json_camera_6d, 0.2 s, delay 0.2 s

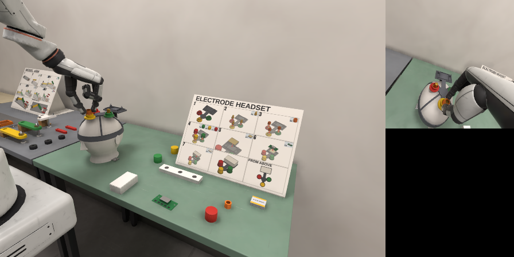R -386 -74 789, -7 89 45, 73 -26 62, 5, tips 23 47 176, 23 83 178, 9 64 88, -14 61 80, -31 59 72. Base. Camera 1210, 4 -93 -36
{"arm": {"position": [-0.386, -0.074, 0.789], "rotation": [-0.675, -0.374, 0.636, 0.735, -0.265, 0.624], "gripper": 0.005, "thumb": [0.023, 0.047, 0.176], "index": [0.023, 0.083, 0.178], "middle": [0.009, 0.064, 0.088], "ring": [-0.014, 0.061, 0.080], "little": [-0.031, 0.059, 0.072]}, "base": [0.000, 0.000, 0.000]}

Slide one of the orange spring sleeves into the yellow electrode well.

{"arm": {"position": [-0.384, -0.076, 0.790], "rotation": [-0.672, -0.403, 0.622, 0.736, -0.265, 0.623], "gripper": 0.000, "thumb": [0.023, 0.058, 0.173], "index": [0.025, 0.070, 0.174], "middle": [0.009, 0.063, 0.089], "ring": [-0.015, 0.061, 0.080], "little": [-0.030, 0.059, 0.073]}, "base": [0.000, 0.000, 0.000]}
